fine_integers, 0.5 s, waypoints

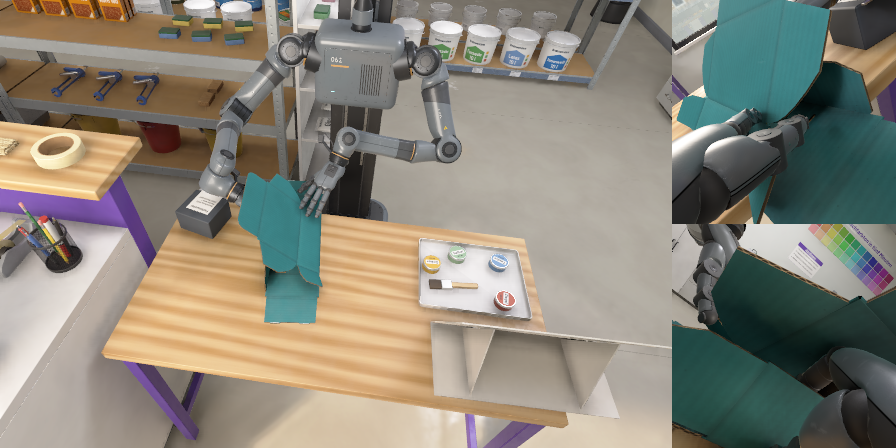R 547 -193 828, 6 43 -90, 11 89 43, 13, tips 16 32 124, 25 61 125, 6 61 125, -14 62 121. L 413 -79 814, 1 -17 -99, -96 29 -6, 48, tips 71 -88 86, 34 -149 88, 6 -155 98, -22 -148 93. Base. Camera 1391 76 1752, -68 -6 -73, -13 99 3
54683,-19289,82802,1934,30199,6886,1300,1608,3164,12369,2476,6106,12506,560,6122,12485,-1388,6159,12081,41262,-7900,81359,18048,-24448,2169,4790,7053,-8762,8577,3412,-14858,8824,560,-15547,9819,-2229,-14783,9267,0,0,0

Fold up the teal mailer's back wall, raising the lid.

54621,-18971,82698,1933,30276,6903,0,2160,4196,12101,2476,6104,12405,560,6129,12482,-1386,6126,12158,40910,-8098,79994,17513,-24385,871,3225,7115,-8741,8589,3207,-13130,10788,560,-15015,10359,-2231,-14820,9304,-20,1,2
